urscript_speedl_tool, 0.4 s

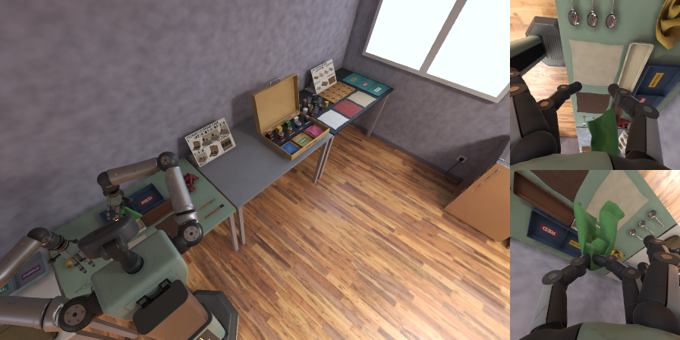R -767 1137 705, -21 98 3, -14 0 -99, 0, tips 0 -12 144, 23 77 145, 0 4 142, -23 78 145. L -941 1267 486, 11 99 9, -67 0 74, 40, tips 0 30 145, 23 -103 129, 0 -28 147, -23 -102 129. Base. Camera 1618, -1 76 65, 100 1 0

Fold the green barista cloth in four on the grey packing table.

speedl(in_tool([0.000, 0.001, 0.000, 0.00, 0.00, 0.00]), a=5) # right
rq_move(255) # right
set_thumb([0.000, 0.000, 0.000]) # right
set_index([0.000, 0.000, 0.000]) # right
set_middle([0.000, 0.000, 0.000]) # right
set_ring([0.000, 0.000, 0.000]) # right
speedl(in_tool([0.001, 0.000, 0.000, 0.00, 0.00, 0.00]), a=5) # left
rq_move(174) # left
set_thumb([0.000, 0.000, 0.000]) # left
set_index([0.000, 0.000, 0.000]) # left
set_middle([0.000, 0.000, 0.000]) # left
set_ring([0.000, 0.000, 0.000]) # left
set_base([-0.005, -0.300, -0.008])
